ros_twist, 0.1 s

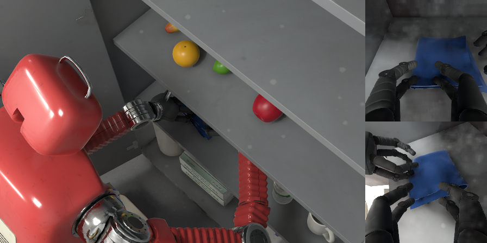R 605 -13 471, 10 67 -73, 95 -28 -13, 52, tips 19 -34 147, 18 34 147, -18 34 147, -18 -34 147. L 587 110 446, 76 -4 -64, -5 -100 0, 34, tips 18 25 147, 18 -25 147, -18 -25 147, -18 24 146. Camera 30 -637 2071, 27 38 -88, 72 -69 -8

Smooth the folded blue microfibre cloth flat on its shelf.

right_twist: {linear: {x: 0.025, y: 0.039, z: -0.033}, angular: {x: 0.00, y: 0.00, z: 0.00}}
right_gripper: {position: 0.059}
right_thumb: {thumb_x: 0.000, thumb_y: 0.000, thumb_z: 0.000}
right_index: {index_x: 0.000, index_y: 0.000, index_z: 0.000}
right_middle: {middle_x: 0.000, middle_y: 0.000, middle_z: 0.000}
right_ring: {ring_x: 0.000, ring_y: 0.000, ring_z: 0.000}
left_twist: {linear: {x: 0.000, y: 0.000, z: 0.000}, angular: {x: 0.00, y: 0.00, z: 0.00}}
left_gripper: {position: 0.034}
left_thumb: {thumb_x: 0.000, thumb_y: 0.000, thumb_z: 0.000}
left_index: {index_x: 0.000, index_y: 0.000, index_z: 0.000}
left_middle: {middle_x: 0.000, middle_y: 0.000, middle_z: 0.000}
left_ring: {ring_x: 0.000, ring_y: 0.000, ring_z: 0.000}
